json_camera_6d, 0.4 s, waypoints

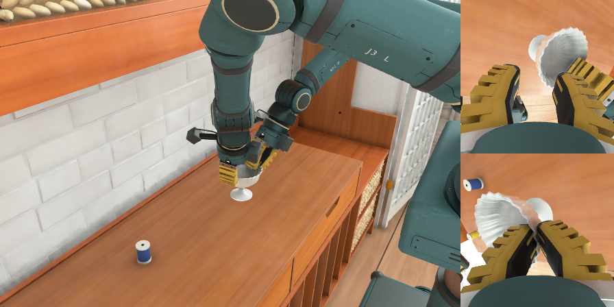R 61 29 1027, -48 87 15, 58 18 80, 1. L 10 32 910, 3 54 84, 36 -79 50, 37. Camera 664, 1 -88 -47
{"right": {"position": [0.061, 0.029, 1.027], "rotation": [-0.661, -0.468, 0.586, 0.579, 0.178, 0.795], "gripper": 0.001}, "left": {"position": [0.010, 0.032, 0.910], "rotation": [-0.934, -0.283, 0.217, 0.356, -0.789, 0.500], "gripper": 0.037}}

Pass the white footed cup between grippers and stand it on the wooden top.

{"right": {"position": [0.061, 0.028, 1.027], "rotation": [-0.661, -0.468, 0.586, 0.578, 0.180, 0.796], "gripper": 0.000}, "left": {"position": [0.013, 0.063, 0.962], "rotation": [-0.936, -0.282, 0.212, 0.352, -0.781, 0.516], "gripper": 0.036}}
